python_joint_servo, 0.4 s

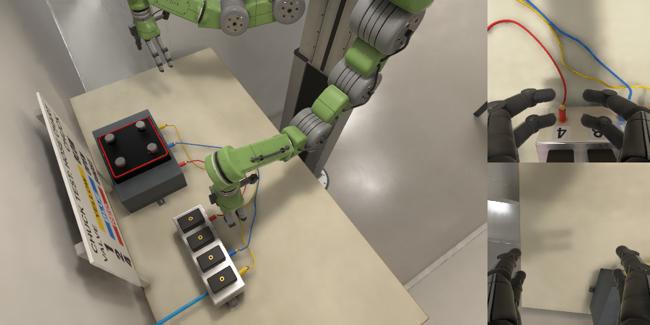R joints 36 -31 95 53 108 161 -18, 377 -416 187, 0 0 -100, 0 100 0, 126, tips 18 -74 147, 18 74 147, -18 74 147, -18 -74 147. L joints -2 5 32 78 114 155 13, 521 178 87, 1 0 -100, 22 98 0, 32, tips 19 24 131, 18 -24 131, -18 -24 131, -18 24 131. Torso joints 779. Base. Camera 700 440 895, -34 -38 -86, -76 65 1
right.servo_j([0.636, -0.546, 1.664, 0.931, 1.891, 2.814, -0.317])
right.gripper.move(0.126)
right.move_thumb(0.018, -0.074, 0.147)
right.move_index(0.018, 0.074, 0.147)
right.move_middle(-0.018, 0.074, 0.147)
right.move_ring(-0.018, -0.074, 0.147)
left.servo_j([-0.041, 0.095, 0.566, 1.365, 1.987, 2.710, 0.234])
left.gripper.move(0.032)
left.move_thumb(0.019, 0.024, 0.131)
left.move_index(0.018, -0.024, 0.131)
left.move_middle(-0.018, -0.024, 0.131)
left.move_ring(-0.018, 0.024, 0.131)
torso.move(0.779)
base.move(0.000, 0.000, 0.000)

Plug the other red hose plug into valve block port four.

right.servo_j([0.636, -0.549, 1.665, 0.933, 1.891, 2.814, -0.317])
left.servo_j([-0.028, 0.073, 0.623, 1.331, 1.936, 2.758, 0.184])
left.gripper.move(0.036)
left.move_thumb(0.019, 0.027, 0.131)
left.move_index(0.018, -0.027, 0.131)
left.move_middle(-0.018, -0.027, 0.131)
left.move_ring(-0.018, 0.026, 0.131)
